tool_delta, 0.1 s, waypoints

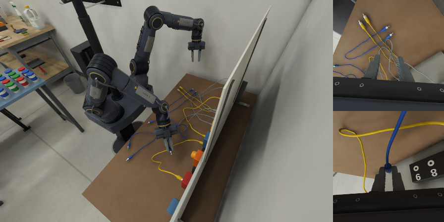R -27 726 367, 17 77 -62, 96 0 27, 13. L 176 594 991, 1 96 -29, 100 0 3, 34. Base. Camera 1652, -5 76 65, 100 6 0

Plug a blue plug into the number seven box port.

R504512501493500491487 L500500500501500501500 B500500500
